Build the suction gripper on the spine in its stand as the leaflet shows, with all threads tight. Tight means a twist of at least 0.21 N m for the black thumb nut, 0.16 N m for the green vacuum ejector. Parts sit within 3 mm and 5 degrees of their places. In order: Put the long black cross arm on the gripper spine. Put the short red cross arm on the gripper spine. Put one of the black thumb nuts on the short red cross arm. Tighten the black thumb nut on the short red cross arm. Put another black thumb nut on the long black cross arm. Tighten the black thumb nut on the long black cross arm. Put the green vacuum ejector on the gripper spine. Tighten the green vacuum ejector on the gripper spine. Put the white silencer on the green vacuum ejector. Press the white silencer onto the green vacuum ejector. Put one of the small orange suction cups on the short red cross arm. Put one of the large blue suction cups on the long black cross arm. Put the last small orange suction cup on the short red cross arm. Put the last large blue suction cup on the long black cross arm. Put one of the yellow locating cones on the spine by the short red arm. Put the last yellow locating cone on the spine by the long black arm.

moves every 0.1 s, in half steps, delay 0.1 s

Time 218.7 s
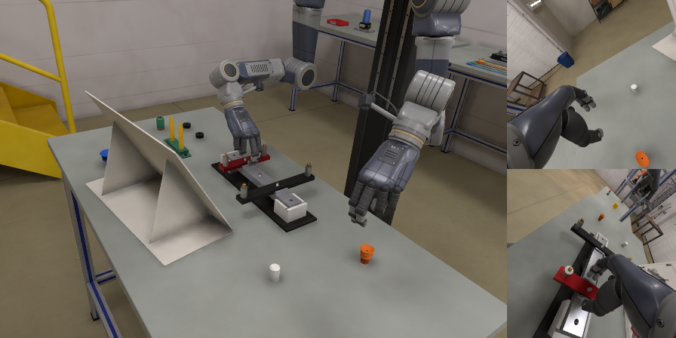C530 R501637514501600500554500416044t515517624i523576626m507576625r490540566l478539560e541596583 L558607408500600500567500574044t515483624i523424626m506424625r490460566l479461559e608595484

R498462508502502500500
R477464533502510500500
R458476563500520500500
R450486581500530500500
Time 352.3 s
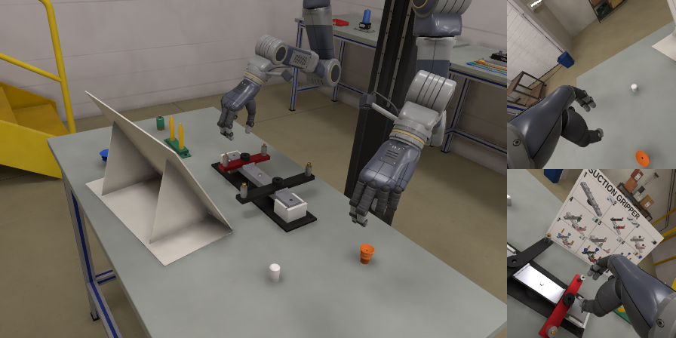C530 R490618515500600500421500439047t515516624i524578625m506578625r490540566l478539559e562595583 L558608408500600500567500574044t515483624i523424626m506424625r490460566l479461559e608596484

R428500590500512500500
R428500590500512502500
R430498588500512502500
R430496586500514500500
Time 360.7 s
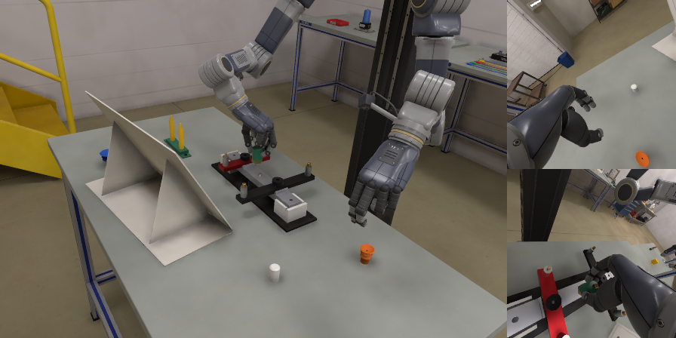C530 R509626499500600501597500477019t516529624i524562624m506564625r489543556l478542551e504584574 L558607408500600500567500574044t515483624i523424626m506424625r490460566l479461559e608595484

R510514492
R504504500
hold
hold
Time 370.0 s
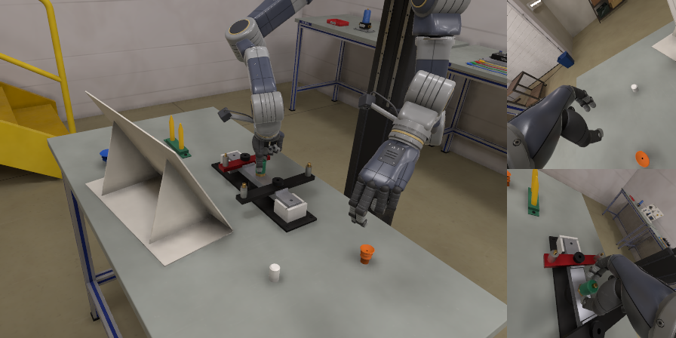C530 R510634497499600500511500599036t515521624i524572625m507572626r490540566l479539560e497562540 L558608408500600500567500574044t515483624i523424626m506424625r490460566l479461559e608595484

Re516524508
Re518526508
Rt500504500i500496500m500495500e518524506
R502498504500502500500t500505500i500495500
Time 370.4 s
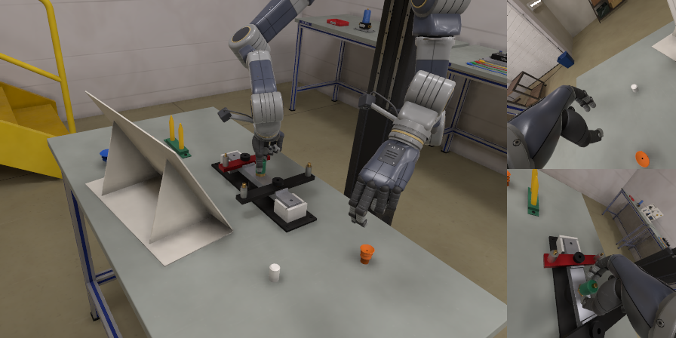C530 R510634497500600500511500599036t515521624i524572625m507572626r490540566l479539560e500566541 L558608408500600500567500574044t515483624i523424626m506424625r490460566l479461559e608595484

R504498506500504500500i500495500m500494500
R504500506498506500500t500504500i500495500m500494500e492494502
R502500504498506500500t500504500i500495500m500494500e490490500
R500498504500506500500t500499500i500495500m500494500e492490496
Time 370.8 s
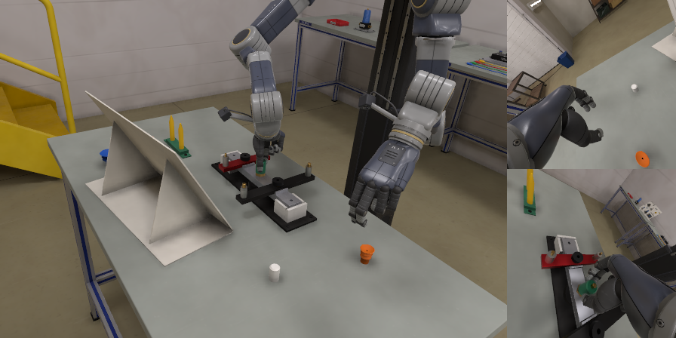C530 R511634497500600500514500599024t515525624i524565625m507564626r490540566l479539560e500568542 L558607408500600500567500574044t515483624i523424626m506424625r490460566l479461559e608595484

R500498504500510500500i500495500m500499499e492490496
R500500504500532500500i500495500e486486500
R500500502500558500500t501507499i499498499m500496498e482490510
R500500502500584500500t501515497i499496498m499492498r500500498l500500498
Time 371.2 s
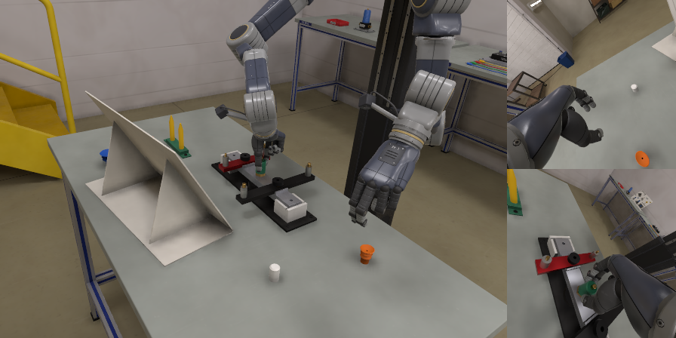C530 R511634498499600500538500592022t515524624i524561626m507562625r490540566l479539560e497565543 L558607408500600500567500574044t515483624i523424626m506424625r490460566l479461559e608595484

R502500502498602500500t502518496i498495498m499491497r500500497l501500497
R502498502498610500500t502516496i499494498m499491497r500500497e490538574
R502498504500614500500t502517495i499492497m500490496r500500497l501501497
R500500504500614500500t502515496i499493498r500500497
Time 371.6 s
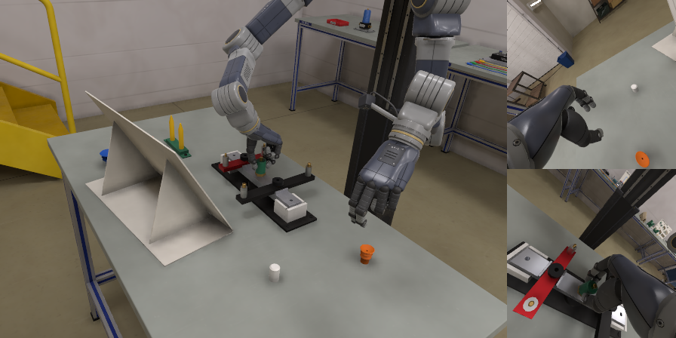C530 R511634497499600500589500546020t515527624i524561625m506562626r490540563l479539557e495571553 L558607408500600500567500574044t515483624i523424626m506424625r490460566l479461559e608596484

R500500502500612500500t502517496i498493498m500489496r500500497l500500498
R500500504500612500500t503519494i498492497m499488495r500500497l500500498
R500500504500612500500t503521494i498491497m499487495l500500498
R500500504500612502500r500501497l500501498
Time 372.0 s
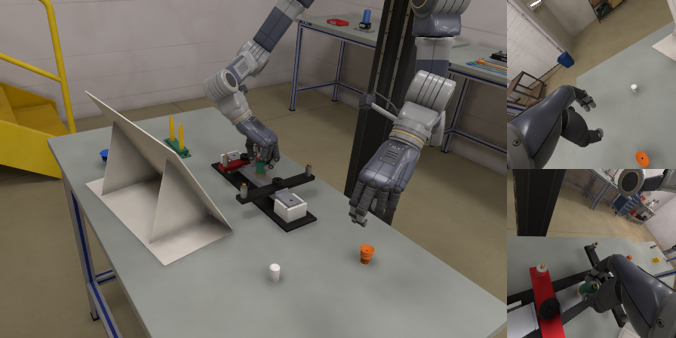C530 R511634497500600500593500464019t514527624i524561625m506562626r490540559l479540554e502583574 L558607408500600500567500574044t515483624i523424626m506424625r490460566l479461559e608596484

R500500504500612502500m500487494l500501498
R500500504500614502500i498490497
R500500504502614500500
R500500504502612500500r500501499l500501499
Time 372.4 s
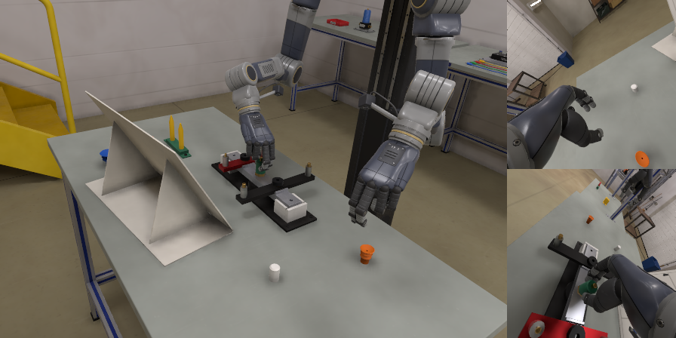C530 R511634496501600500523499403019t515528624i524562625m507562626r490541557l478541552e540596586 L558607408500600500567500574044t515483624i523424626m506424625r490460566l479461559e608596484

R500502506502612502500
R500502506502608502500e633478478
R502502508504604502500i498489496r499502499
R502502506504596502500e599464453
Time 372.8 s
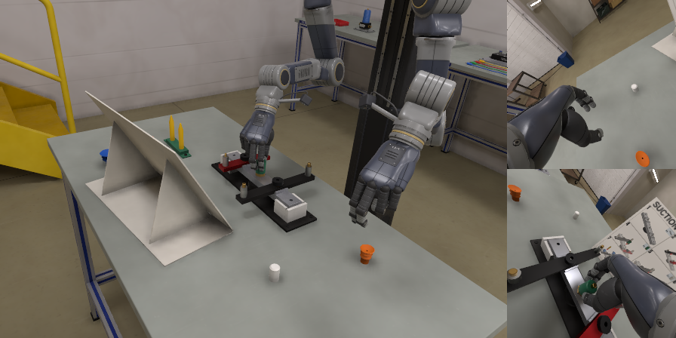C530 R510634497502600499445500417019t515528624i524562626m507562626r490542556l478542551e569592582 L558607408500600500567500574044t515483624i523424626m506424625r490460566l479461559e608596484

R502502504502588502500e569468452
R502502504502584500500e531482461
R504502506502588500500e511490456
R504502506502596500500e522476429
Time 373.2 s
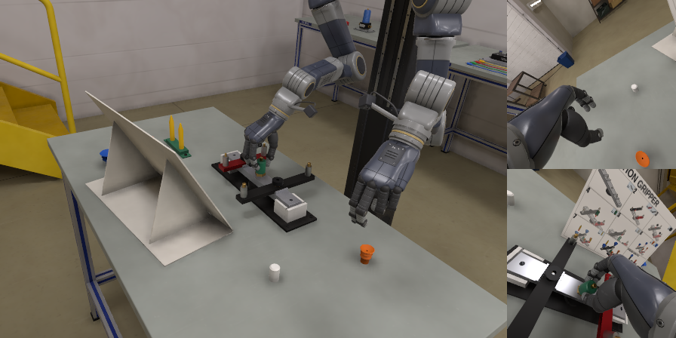C530 R510634497501600499408501460019t516527624i524561625m507562625r490543556l478542551e578588574 L558607408500600500567500574044t515483624i523424626m506424625r490460566l479461559e608595484

R504502504504604500500
R504502504504608500500
R504502504502612500500t500520494
R504502504502612500500
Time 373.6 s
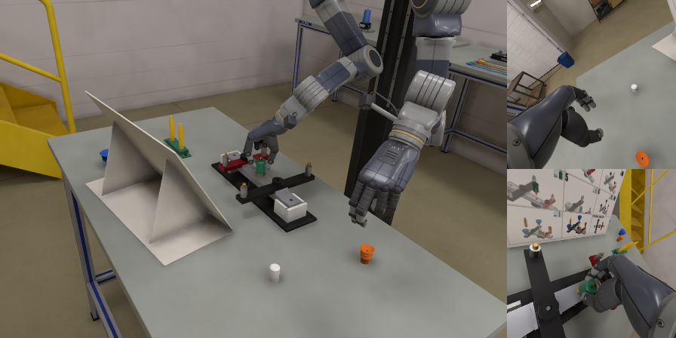C530 R510634497500600499412501547019t516527624i524561625m507562625r490543556l478542551e583576547 L558607408500600500567500574044t515483624i523424626m506424625r490460566l479461559e608596484

R504502504502596500500
R504500502502576500500
R504500502500546500500
R504500502500518500500
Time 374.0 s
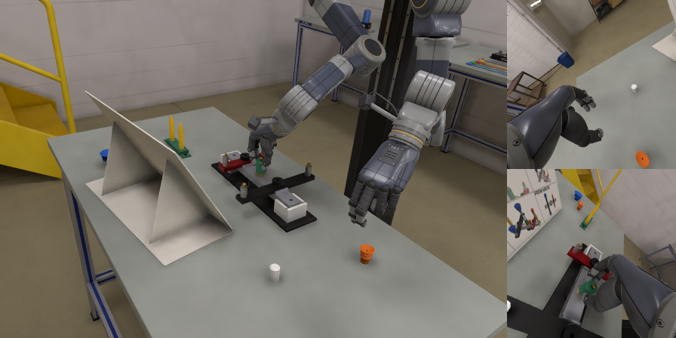C530 R510634497499600500449500586019t514527624i524561625m507562625r490543556l478542551e577568533 L558607408500600500567500574044t515483624i523424626m506424625r490460566l479461559e608596484

Ri499491497
Rt502519494i499492497
Rt501512497i499495499m499491497
R502500502500498498500t500505499i499498500m500496499
R502500502500496498500t500499500i499500500m500501500
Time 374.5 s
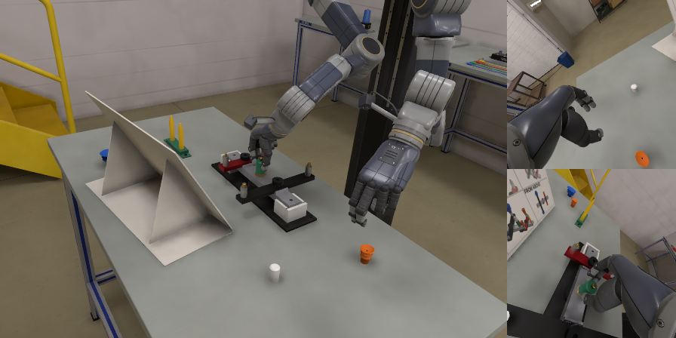C530 R510634497499600500452500588020t515527624i524562625m506562626r490543556l478542551e575567531 L558607408500600500567500574044t515483624i523424626m506424625r490460566l479461559e608596484

R502502502500494500500t500498500i500501500m500502500
R502502502500492500500t500497500i500503500m500503500
R502500502500474500500t500496500i500503500m500503500
R502500504498448500500t500495500i500509499m500509499r500498504l500499503
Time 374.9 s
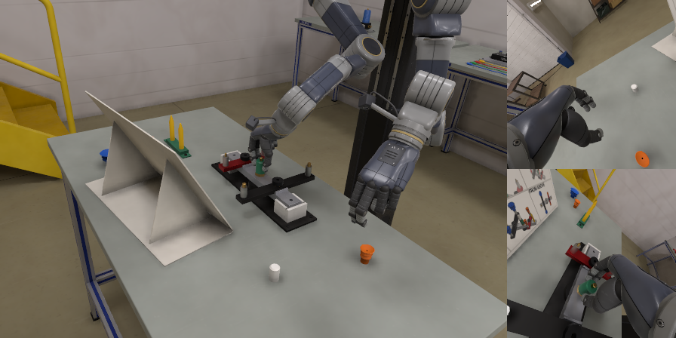C530 R510634497500600500449500586025t515525624i524564626m507565626r490543556l478542551e576568531 L558607408500600500567500574044t515483624i523424626m506424625r490460566l479461559e608596484

R502500504498420500500t500497500m500507499e536548583
R500498506500400500500t500499500i500505500r500498507l501498506
R500498504500390500500
R500500504500388500500r500500504l500500503e493560626
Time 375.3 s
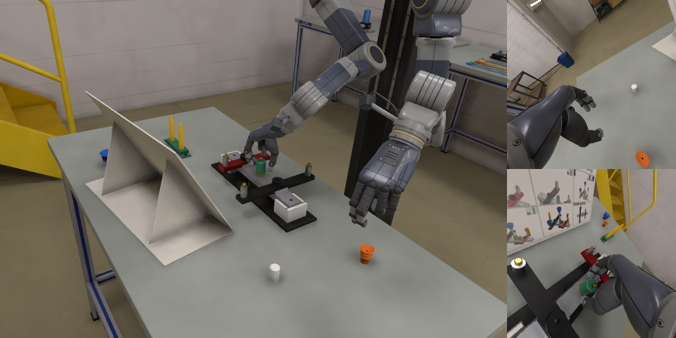C530 R511634497501600500407501536037t515520624i524573625m507573625r490541562l478540556e583580555 L558607408500600500567500574044t515483624i523424626m506424625r490460566l479461559e608596484

R500498504500394500500l500500502e459564627
R498498502500402500500r500500502
R500500502500408500500
R502500502500408498500l501500501
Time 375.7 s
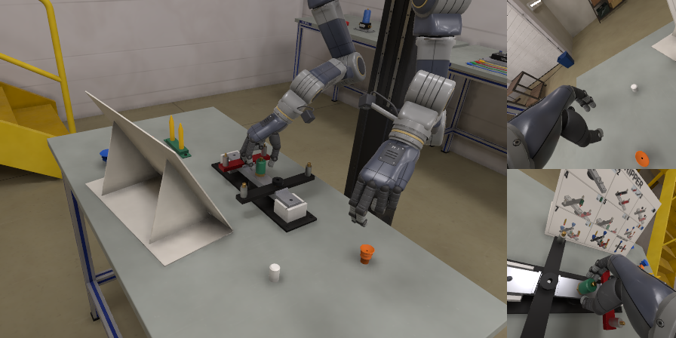C530 R510634497500600500405501469037t515521624i524573625m507573625r490541565l478539558e575589574 L558607408500600500567500574044t515483624i523424626m506424625r490460566l479461559e608596484

R500498502500406498500r500500501
R500498502498406500500
R502500504498406498500
R502502504500402498500
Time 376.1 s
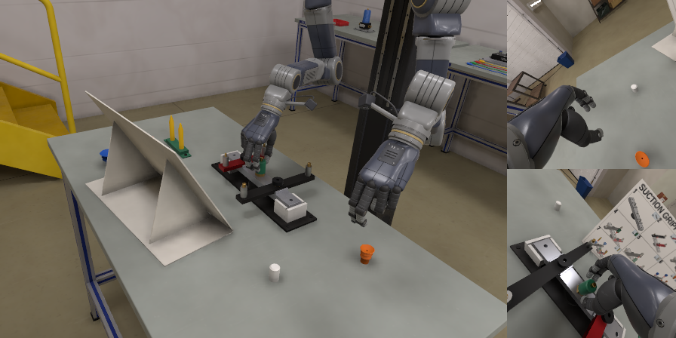C530 R510634497500600500456500410037t515521624i524573625m507573625r490541566l479539559e559595587 L558607408500600500567500574044t515483624i523424626m506424625r490460566l479461559e608596484

R502504504502394498500
R502504506502388498500
R502504508500386498500e354492490
R502504508502388496500
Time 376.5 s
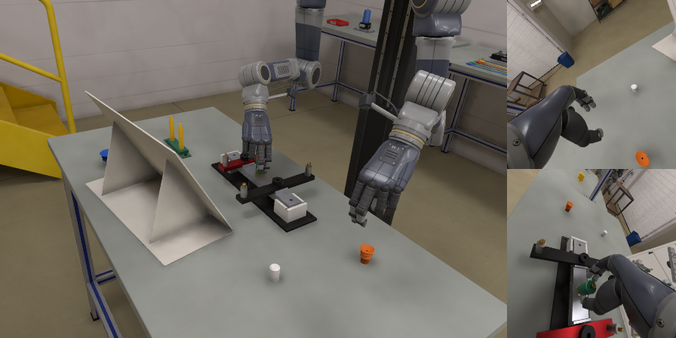C530 R510633496499600500534500406037t515521624i524573625m507573625r490541566l479539559e533596585 L558607408500600500567500574044t515483624i523424626m506424625r490460566l479461559e608596484

R502506510504388496500
R502504508502386498500
R502504508502388498500
R502504508504388498500
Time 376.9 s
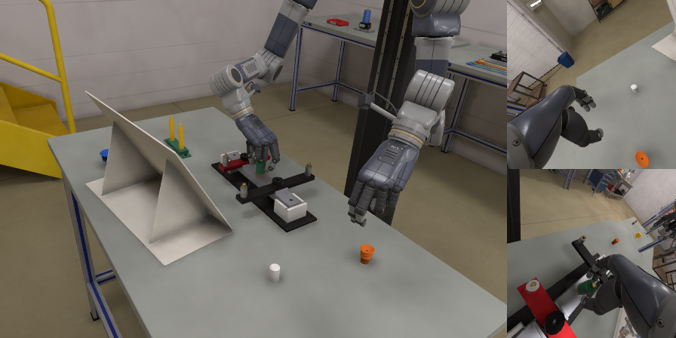C530 R511634497499600499593501464037t515521624i524573625m507573625r490541566l479539559e506585573 L557607408500600500567500574044t515483624i523424626m506424625r490460566l479461559e608596484

R500502508502388500500
R500500506500388500500
R500500504502388500500
R500500502502388500500
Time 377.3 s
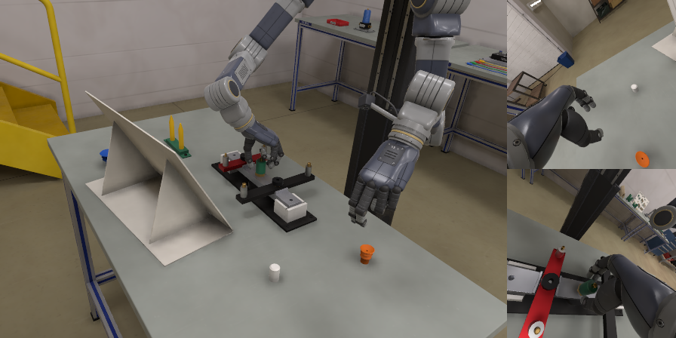C530 R511634497499600500589501546037t515521624i524573625m507573625r490541566l479539559e498573553 L558607408500600500567500574044t515483624i523424626m506424625r490460566l479461559e608596484

R500500502500386500500e502456430
R502498504500396500500e497458448
R500498504500416500500e491456460
R500500504500444500500e491464472
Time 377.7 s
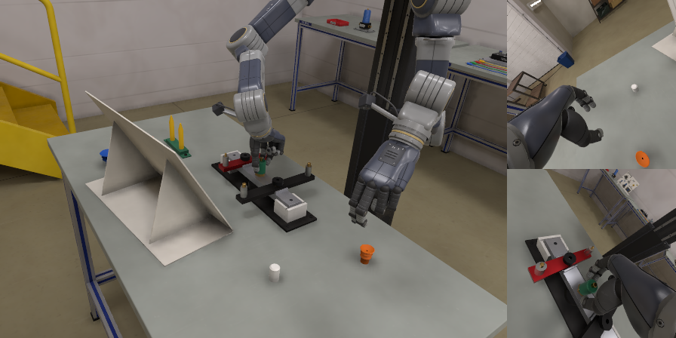C530 R511634497499600500536501593037t515521624i524573625m507573625r490541566l479539559e498567543 L558607408500600500567500574044t515483624i523424626m506424625r490460566l479461559e608596484

R500500504500476500500
hold
hold
hold
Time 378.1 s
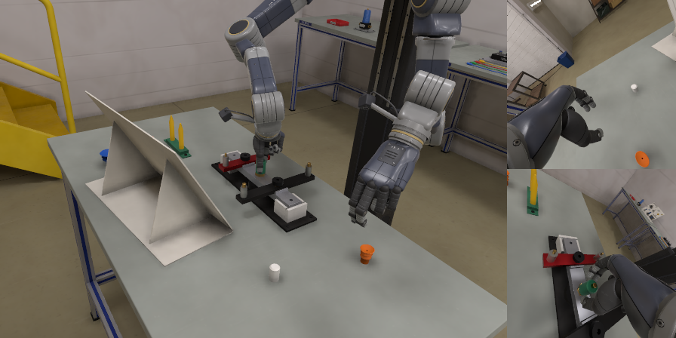C530 R510634497499600500511500599037t515521624i524573625m507573625r490541566l479539559e497562540 L558607408500600500567500574044t515483624i523424626m506424625r490460566l479461559e608595484

Re508512502
Re512520504
Rt500505500i500495500m500496500
R502500502500502500500
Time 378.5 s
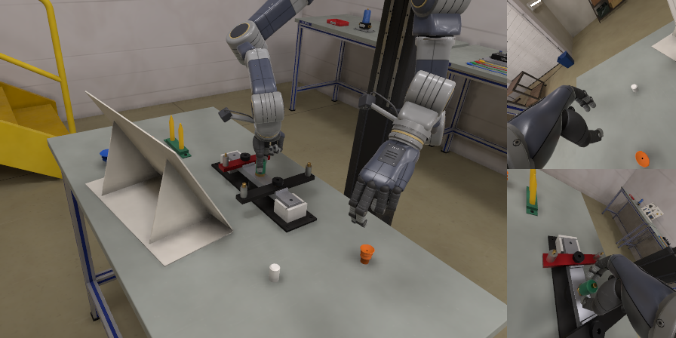C530 R511634497499600500512500599037t515521624i524572625m507573625r490541566l479539559e498564541 L558608408500600500567500574044t515483624i523424626m506424625r490460566l479461559e608595484

R502500502500504500500t500505500i500494500m500496500
R502498502500506500500t500504500i500494500m500496500
R502498502500506500500t500504500i500494500m500496500e496492496
R502498502500506500500t500499500i500494500m500496500e492488496
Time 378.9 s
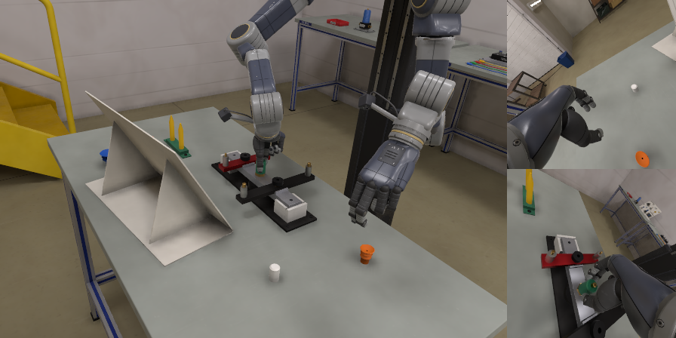C530 R511634497500600500516500599024t515526625i524565626m507566625r490541566l479539559e498564541 L558607408500600500567500574044t515483624i523424626m506424625r490460566l479461559e608595484

R500498502500514500500i499499500m500496501e492488498
R500500502498536500500i499500499m500496500e486488504
R500500502498562500500t500502500i499497499m500499500
R500500502500588500500t501511498i499491498m499496498r500500499l500500499
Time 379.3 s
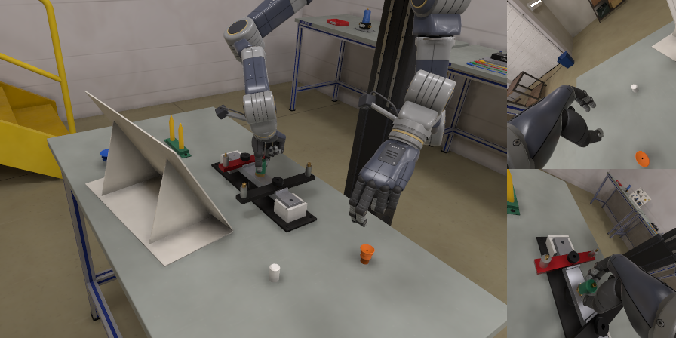C530 R511634497499600500534500594024t515525625i524564626m507564626r490541566l479539559e496562541 L558607408500600500567500574044t515483624i523424626m506424625r490460566l479461559e608596484

R500500502500606500500t502518495i499488497m499492496r500500497l500500497e484530560
R500498502498612500500t502516496
R502498502498612500500i498490497m500494497r500500497l501501497
R502498502500612500500t502514496r500500497
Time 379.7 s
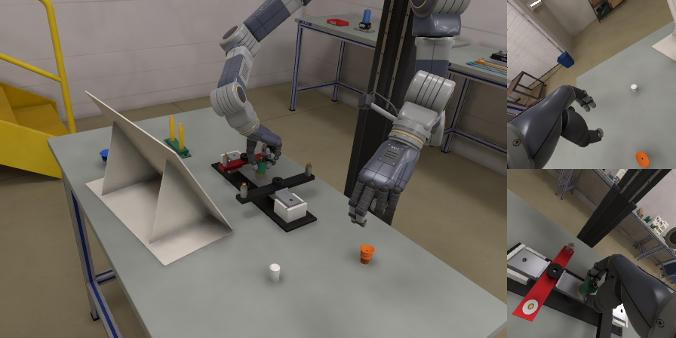C530 R511634497499600500595501532020t514528624i525562626m506563625r490540563l479540556e493571559 L558607408500600500567500574044t515483624i523424626m506424625r490460566l479461559e608596484

R502500502500612500500m500494498l501501498
R502500502500614500500t503515496r500500497l500500498
R502498502500614500500t504517496i498490497l500500498
R502500502500612500500t504519494i498489496m500493497r500501497l500500498
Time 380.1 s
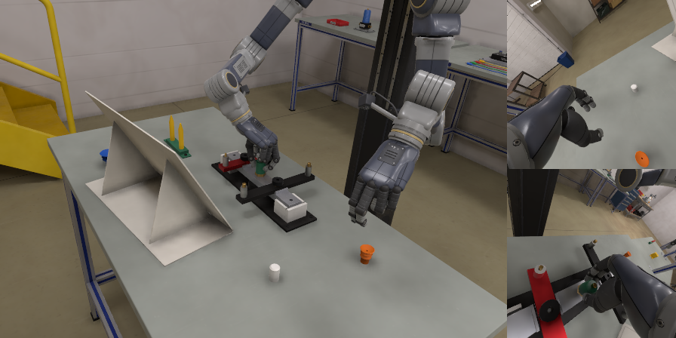C530 R511635497500600501591501459020t514527624i524562626m506563625r490540560l479540554e499581576 L558607408500600500567500574044t515483624i523424626m506424625r490460566l479461559e608596484

R504500502500608500500t504521494i497487496m500491497l500501498
R504500502500598500500m499491496r500501498e635546536
R504500502500590502500t505521493m499491496r500501498l500501499
R504498500500584502500
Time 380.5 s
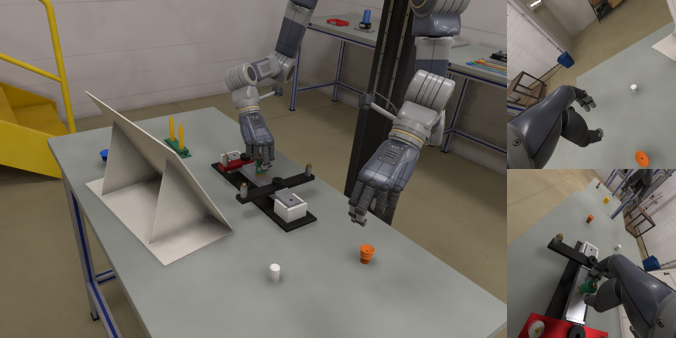C530 R511634497501600500528500404019t514528624i524562626m506562625r490542557l478541551e534595589 L558607408500600500567500574044t515483624i523424626m506424625r490460566l479461559e608595484

R502496500502582500500e661504458
R504498502502580500500e629488467
R504500504502584502500
R504502504502592502500e615462461
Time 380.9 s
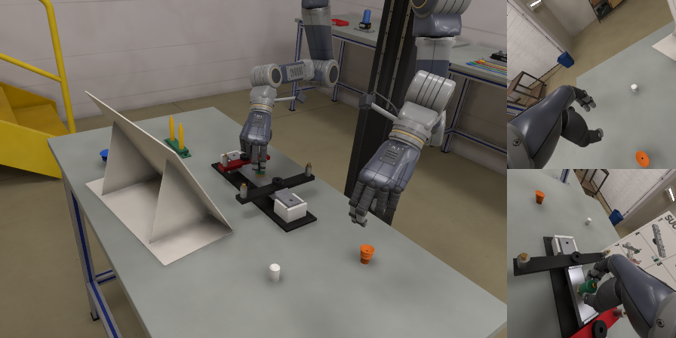C530 R510634496501600499465500406019t514528624i524562626m506562625r490542556l478542551e565594582 L558607408500600500567500574044t515483624i523424626m506424625r490460566l479461559e608596484

R504500504502592500500e595460455
R506500502502586500500i498486495m500493497r500501500e553474467
R506500502504584500500e515492480
R506500502502586500500e499496472
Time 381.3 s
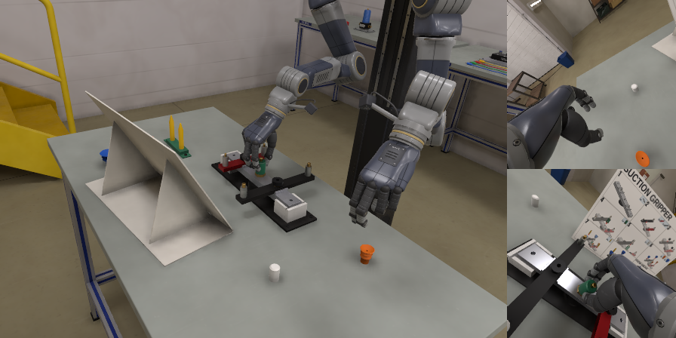C530 R510634497501600499414501449019t514528624i525562626m506562625r490543556l478542551e578588574 L558608408500600500567500574044t515483624i523424626m506424625r490460566l479461559e608596484

R506502502502590502500e505488448
R506502504502596502500
R506502502502604500500e525450387
R506500502502610498500
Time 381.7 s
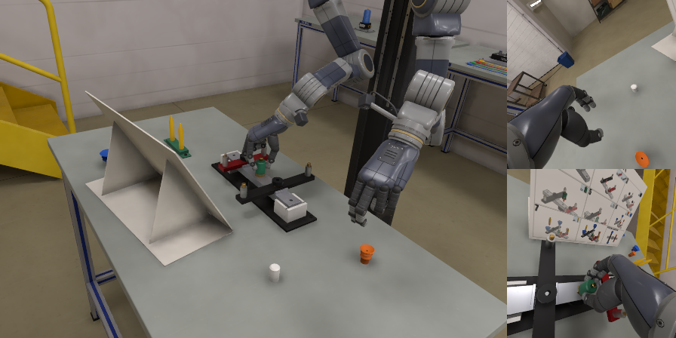C530 R510634497500600499402501519019t515528624i525562626m506562625r490543556l478542551e582581557 L558607408500600500567500574044t515483624i523424626m506424625r490460566l479461559e608595484

R506500502502612500500
R504500502502602500500
R504500502502584498500
R504500502500560498500
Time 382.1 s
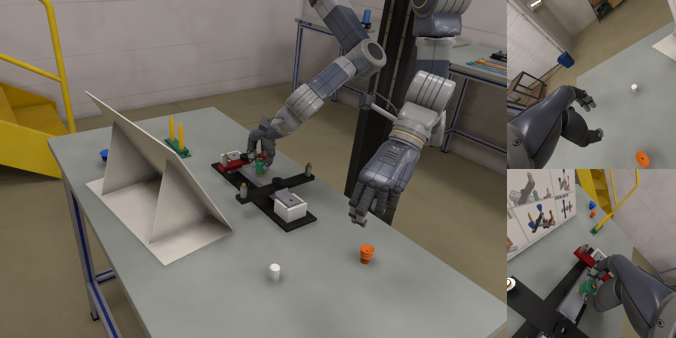C530 R510634497500600500442500581019t514528624i525562626m506562625r490543556l478542551e577569534 L558607408500600500567500574044t515483624i523424626m506424625r490460566l479461559e608596484

R504500502500528500500
hold
hold
Rt506521494i497486495
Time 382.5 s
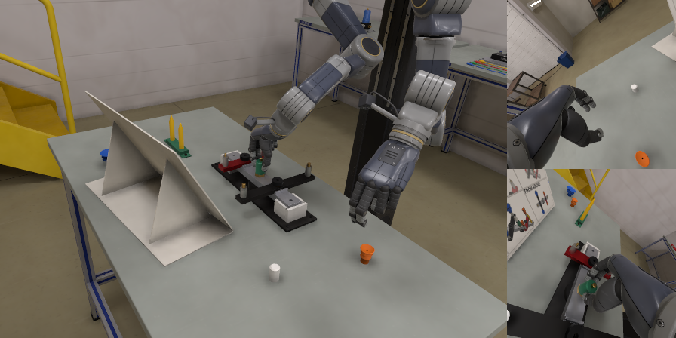C530 R510634497499600499453500588019t514528624i525562626m506562625r490543556l478542551e575567531 L558607408500600500567500574044t515483624i523424626m506424625r490460566l479461559e608596484

Rt503512497i498492497m500496498
R504500502500496498500t500501500i500499500m500499500
R504500502500494498500t499499500i500501500m500501500
R504500502500494500500t500498500i500502500m500503500
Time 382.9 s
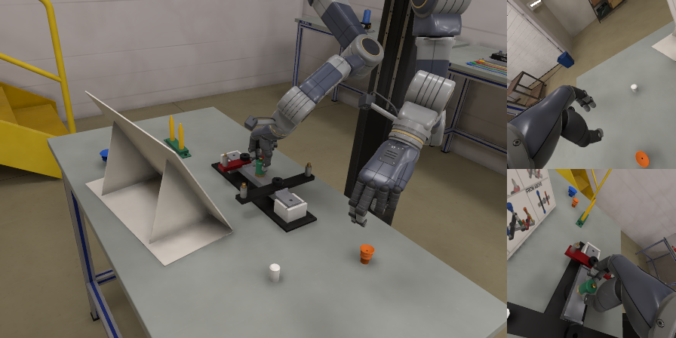C530 R510634497500600500451500587021t514527624i525563626m506563625r490543556l478542551e575568531 L558607408500600500567500574044t515483624i523424626m506424625r490460566l479461559e608596484

R504500502500482500500t500497500i500503500m500504500
R502500504500458500500t500494500i500509499m500507500r500499502l500499501
R502502504500430500500i500510499m500507500l501498503e532542569
R502502504500406500500t501497500i499506499r500498506l500499503
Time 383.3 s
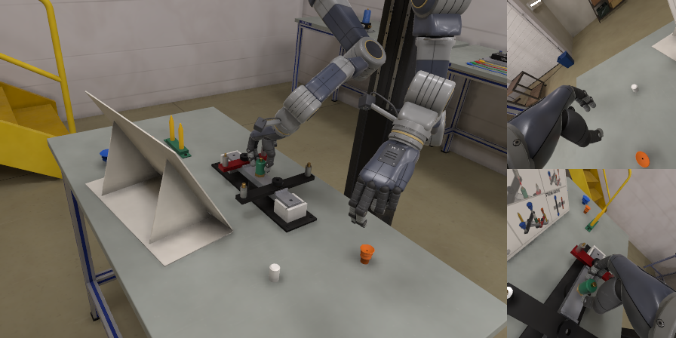C530 R511635497500600500427500568035t514521624i525572625m506571625r490542558l478541553e580573540 L558608408500600500567500574044t515483624i523424626m506424625r490460566l479461559e608596484

R502500504500392500500i499501500r500499504l501499505
R500498504500388500500t501500500e501560624
R500498504500388500500r500500502l500500503
R500500504500388498500l500500502
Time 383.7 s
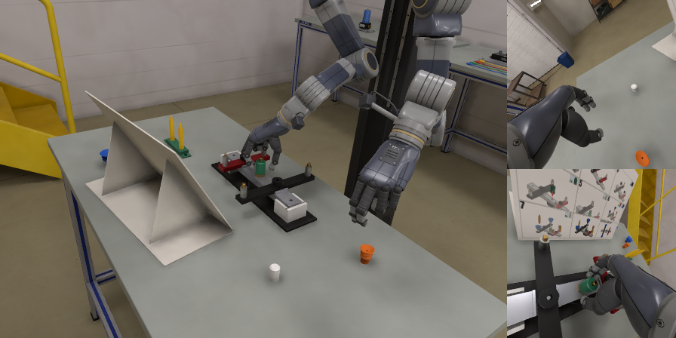C530 R511635497500600500400500503037t515521624i524573625m506573625r490541562l479540557e582582559 L558607408500600500567500574044t515483624i523424626m506424625r490460566l479461559e608596484

R500500504500390498500r500500502
R500498502500396500500r500500502
R500498502500400500500r500500502l500500501
R500500504500402498500
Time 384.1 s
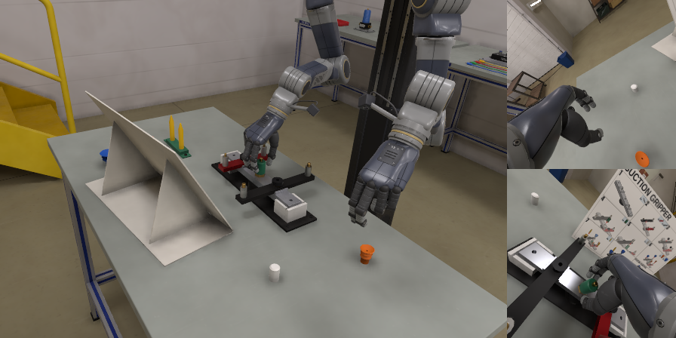C530 R511635497500600501429500430037t515521624i524573625m506573625r490541565l479540559e569593582 L558607408500600500567500574044t515483624i523424626m506424625r490460566l479461559e608596484

R500500504500402498500
R500502504500396498500
R502504504500390498500
R502504506500388498500
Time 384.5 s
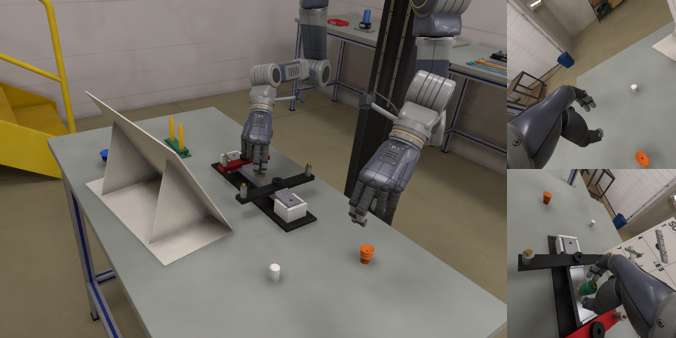C530 R511634496499600500509500400037t515521624i524573625m506573625r490541566l478540559e547596586 L558607408500600500567500574044t515483624i523424626m506424625r490460566l479461559e608596484

R502504508502386496500
R502504508504386496500
R500504508502388498500
R500504508502388498500
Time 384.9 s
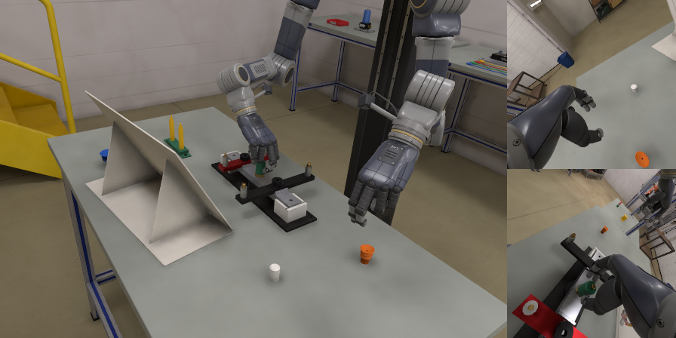C530 R511634496499600499581501441037t515521624i524573625m506573625r490541566l478540559e516591579 L557607408500600500567500574044t515483624i523424626m506424625r490460566l479461559e608596484

R502504510504386498500
R502502508504386498500e420434414
R500502506502388498500e444434408
R500500506502388500500
